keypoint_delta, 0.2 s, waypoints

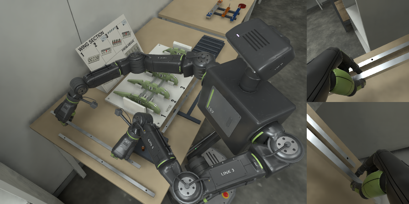R -420 839 536, -26 95 16, -53 0 -85, 1, tips 15 37 124, 15 60 126, 6 44 64, -10 42 57, -22 41 51. L -158 839 374, -27 95 16, 52 0 86, 0, tips 17 -37 124, 18 -60 126, 6 -44 66, -10 -41 58, -21 -40 53. Base. Camera 884, 0 78 62, 100 0 0

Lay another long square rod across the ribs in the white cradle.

R504455502498500496502500504t502515494i503483494m500500499r499501499l500500500 L501455499503500505498500497t501479491i502520492m500500498r499499498l500499498 B500500500
